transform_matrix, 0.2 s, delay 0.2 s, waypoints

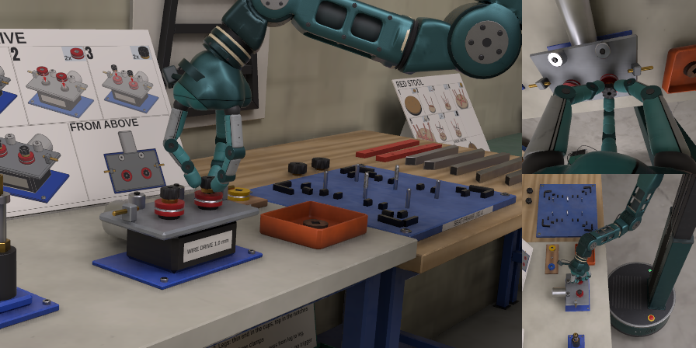R 396 316 109, 0 1 -100, -56 -83 -1, 19, tips 0 -17 152, 16 9 153, -16 9 152. Camera -408 1066 356, 67 -71 -21, -72 -70 6
matrix: 0.828 -0.560 -0.002 0.396 -0.560 -0.828 0.008 0.316 -0.006 -0.006 -1.000 0.109; gripper: 0.019; thumb: 0.000 -0.017 0.152; index: 0.016 0.009 0.153; middle: -0.016 0.009 0.152

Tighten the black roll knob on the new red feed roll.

matrix: 0.989 -0.146 0.000 0.394 -0.146 -0.989 0.003 0.315 0.000 -0.003 -1.000 0.108; gripper: 0.027; thumb: 0.000 -0.023 0.152; index: 0.021 0.012 0.153; middle: -0.020 0.011 0.152
